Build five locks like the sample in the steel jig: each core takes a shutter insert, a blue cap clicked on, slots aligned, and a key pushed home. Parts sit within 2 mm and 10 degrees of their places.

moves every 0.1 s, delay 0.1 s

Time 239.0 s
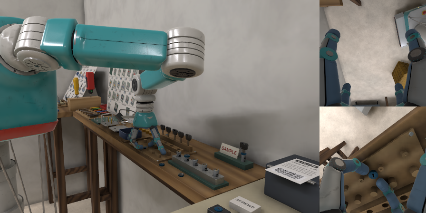C510 R489574462500600499576500565022t500483611i596500608m500518611r408500612e515498400 L322516567500600499597500474126t500573623i573500623m500427623r427500623e266460521

hold
R500499500t500504500m500496500
Rt500505500m500495500
hold
Rt500504500m500495500
Rt500501500m500499500
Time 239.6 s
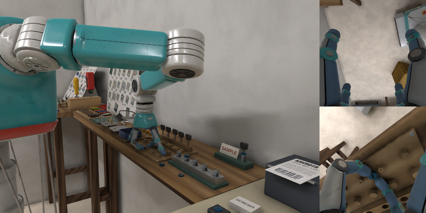C510 R489574463500600499576500565012t500488611i596500608m500513611r408500612e515498400 L322516567500600499597500474126t500573623i573500623m500427623r427500623e266460521

Rt500501499i498500502m500497498r497500497
Rt500502497i496500503m500495496r500500499
Ri495500504r502500502
Rt500503498i495500504r503500503
Rt500503499i495500504m500495498r503500503
Ri495500504r504500503
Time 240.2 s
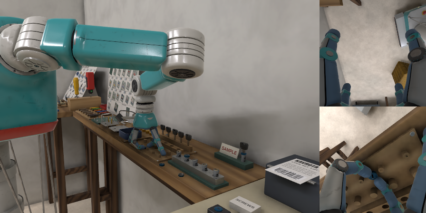C510 R489574462500600499576500565011t500488610i591500613m500513610r409500613e515498400 L322516567500600499597500474126t500573623i573500623m500427623r427500623e266460521

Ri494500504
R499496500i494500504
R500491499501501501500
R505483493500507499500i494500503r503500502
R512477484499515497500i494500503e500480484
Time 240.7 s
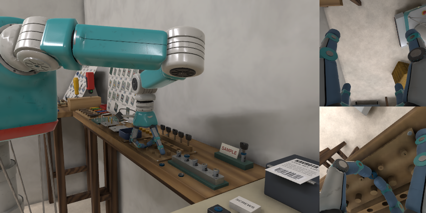C510 R490570461501600499579500562011t500488611i584500618m500513611r412500616e515496398 L322516567500600499597500474126t500573623i573500623m500427623r427500623e266460521

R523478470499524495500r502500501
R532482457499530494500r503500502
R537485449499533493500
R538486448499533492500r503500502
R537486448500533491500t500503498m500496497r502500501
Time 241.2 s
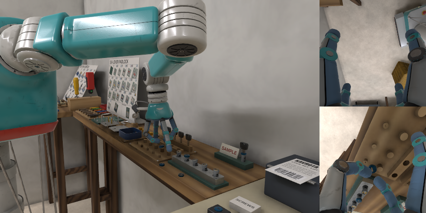C510 R507562439511599495599490513006t500490609i579500619m500509609r416500618e511483376 L322516567500600499597500474126t500573623i573500623m500427623r427500623e266460521

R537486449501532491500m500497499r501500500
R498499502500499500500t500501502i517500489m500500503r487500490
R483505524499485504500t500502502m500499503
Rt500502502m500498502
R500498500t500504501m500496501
